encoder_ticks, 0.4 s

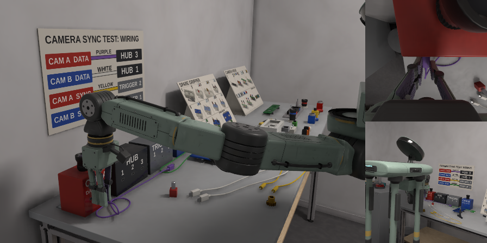R joints -59 101 86 62 -98 -98 -3, 798 295 920, 2 0 -100, -2 -100 0, 16. Torso joints 618. Base. Camera 251 922 1330, 43 -87 -25, -89 -45 0
1373,3197,3027,2757,934,938,2015,16,618,0,0,2048

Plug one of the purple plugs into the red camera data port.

1397,3195,3029,2722,940,937,2027,9,618,0,0,2048
